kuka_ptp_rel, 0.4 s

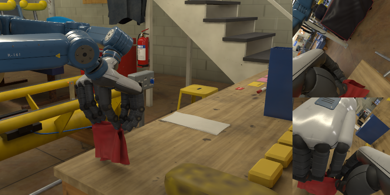R joints 74 81 -74 101 101 -54 -22, 691 -508 1011, 2 2 -100, 80 60 2, 0, tips 24 63 174, 30 82 179, 6 77 177, -17 74 173, -39 77 155. L joints 85 -15 -87 55 121 -65 -88, 623 -431 1009, 14 -29 -95, 80 60 -6, 0, tips 21 -60 175, 29 -80 179, 6 -75 177, -18 -72 172, -39 -74 155. Torso joints 380. Camera 681 -1382 1345, 10 96 -28, 99 -11 -1

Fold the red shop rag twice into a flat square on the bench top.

R: PTP_REL {A1 -0.26, A2 -1.17, A3 -0.12, A4 -0.65, A5 -0.74, A6 0.36, A7 0.52}
R: GRIP(0.3)
L: PTP_REL {A1 -0.47, A2 0.45, A3 0.24, A4 -0.64, A5 -0.10, A6 -0.61, A7 -1.03}
L: GRIP(0.5)
